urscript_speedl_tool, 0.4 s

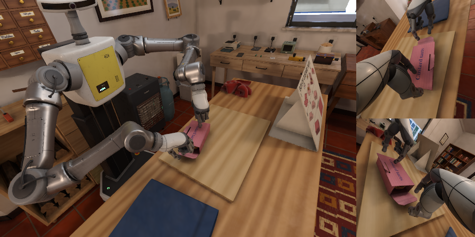R -16 518 449, 29 95 10, 90 -31 29, 27, tips 14 20 134, 16 80 135, 7 47 80, -11 43 71. L 55 503 631, -2 99 11, -19 -11 98, 28, tips 14 -21 134, 16 -84 136, 6 -47 80, -11 -44 72. Base. Camera 581, -5 61 79, 100 8 0

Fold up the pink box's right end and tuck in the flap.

speedl(in_tool([0.000, -0.001, 0.002, 0.00, -0.02, 0.02]), a=5) # right
rq_move(191) # right
set_thumb([0.000, 0.000, 0.000]) # right
set_index([0.000, 0.000, 0.000]) # right
set_middle([0.000, 0.000, 0.000]) # right
set_ring([0.000, 0.000, 0.000]) # right
speedl(in_tool([0.000, 0.000, 0.000, 0.00, 0.00, 0.00]), a=5) # left
rq_move(179) # left
set_thumb([0.000, 0.000, 0.000]) # left
set_index([0.000, 0.005, -0.001]) # left
set_middle([0.000, 0.000, 0.000]) # left
set_ring([0.000, 0.000, 0.000]) # left
set_base([0.000, 0.000, 0.000])
